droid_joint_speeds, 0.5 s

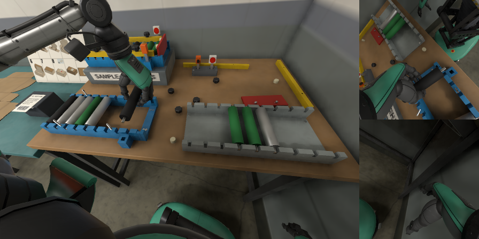R joints -50 12 11 126 19 -30 -3, 225 -289 603, 0 0 -100, 100 0 0, 96, tips 15 -12 123, 21 106 124, 4 106 125, -13 107 122, -28 104 102. L joints 105 83 -81 124 102 -95 -33, 368 315 977, -11 48 -87, -22 84 49, 25, tips 16 -29 124, 21 -70 125, 4 -70 125, -12 -69 122, -28 -67 109. Torso joints 204. Base. Head 24 42. Camera 150 34 1246, 55 30 -78, 40 -91 -7

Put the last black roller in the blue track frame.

[-0.02, 0.00, 0.01, 0.05, 0.00, -0.02, 0.01, 0.00, 0.000, 0.000, 0.000, 0.000, 0.000, 0.000, 0.000, 0.000, 0.000, 0.000, 0.000, 0.000, 0.000, 0.000, 0.000, -0.03, 0.43, 0.07, -0.14, -0.05, -0.15, -0.61, 0.89, -0.003, 0.000, 0.001, 0.000, 0.000, 0.000, 0.000, 0.000, 0.000, 0.001, 0.002, 0.000, 0.000, 0.000, 0.000, -0.011, 0.000, 0.000, 0.000, 0.00, 0.00]
